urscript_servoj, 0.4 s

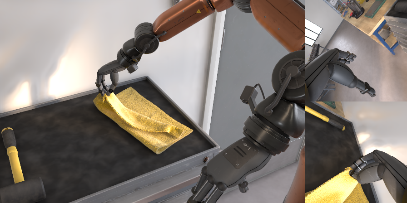R joints 91 45 48 84 120 -15 -158, 373 -671 1061, 13 9 -99, 74 -68 4, 0, tips 13 37 102, 17 50 105, 3 49 104, -10 45 103. L joints -51 29 -10 114 -63 38 88, 423 -73 1230, 0 0 -100, -100 0 0, 81, tips 13 10 103, 18 -89 104, 3 -89 105, -11 -90 102. Torso joints 290. Camera 688 193 1661, -40 -72 -57, -88 47 2
servoj([1.5970, 0.7837, 0.8322, 1.4657, 2.0951, -0.2675, -2.7573]) # right
rq_move(254) # right
set_thumb([0.013, 0.037, 0.102]) # right
set_index([0.017, 0.050, 0.105]) # right
set_middle([0.003, 0.049, 0.104]) # right
set_ring([-0.010, 0.045, 0.103]) # right
servoj([-0.8896, 0.4994, -0.1691, 1.9960, -1.0992, 0.6589, 1.5382]) # left
rq_move(0) # left
set_thumb([0.013, 0.010, 0.103]) # left
set_index([0.018, -0.089, 0.104]) # left
set_middle([0.003, -0.089, 0.105]) # left
set_ring([-0.011, -0.090, 0.102]) # left
set_torso([0.290])

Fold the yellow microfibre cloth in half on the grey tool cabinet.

servoj([1.8244, 0.8407, 1.0087, 1.4540, 2.1542, -0.2610, -2.7008]) # right
rq_move(255) # right
set_thumb([0.014, 0.046, 0.098]) # right
set_index([0.017, 0.041, 0.102]) # right
set_middle([0.003, 0.046, 0.103]) # right
set_ring([-0.010, 0.046, 0.103]) # right
servoj([-0.8897, 0.4990, -0.1684, 1.9945, -1.0979, 0.6606, 1.5367]) # left
